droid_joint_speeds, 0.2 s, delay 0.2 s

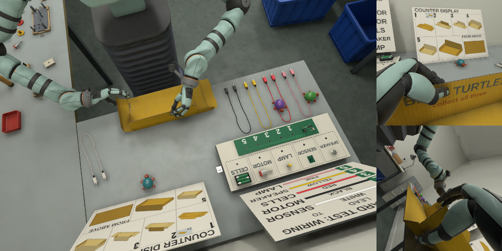R joints 30 62 -71 99 -5 43 15, 348 -130 53, 26 69 -68, 1 70 71, 66, tips 13 -1 104, 18 77 105, 3 78 105. L joints 28 42 -50 106 18 -35 104, 477 60 83, 16 -72 -67, -99 -8 -14, 0, tips 15 -35 103, 18 -42 106, 4 -43 105. Torso joints 303. Base. Camera 816 71 853, -33 4 -94, 27 96 -6

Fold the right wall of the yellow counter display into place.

[-0.06, -0.16, 0.09, -0.17, 0.00, 0.36, -0.12, 0.24, -0.004, 0.009, -0.002, 0.000, 0.000, 0.000, 0.000, 0.000, 0.000, 0.00, 0.00, 0.00, 0.00, 0.00, 0.00, 0.00, 1.00, 0.000, 0.000, 0.000, 0.000, 0.000, 0.000, 0.000, 0.000, 0.000, 0.000, 0.000, 0.000, 0.00]
